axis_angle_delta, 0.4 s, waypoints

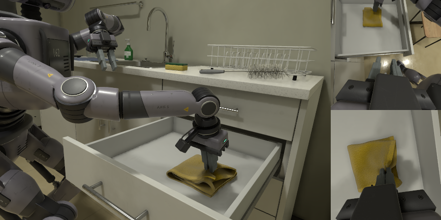R 641 -333 686, 25 23 -94, 67 -74 0, 6. L 326 -49 933, 29 -49 -82, -86 -51 0, 28. Camera 432 -877 998, 13 96 -26, 99 -12 5

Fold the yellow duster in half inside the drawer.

right position: 0.1 0.0 0.1; gripper: 0.4
left position: 0.0 0.0 0.0
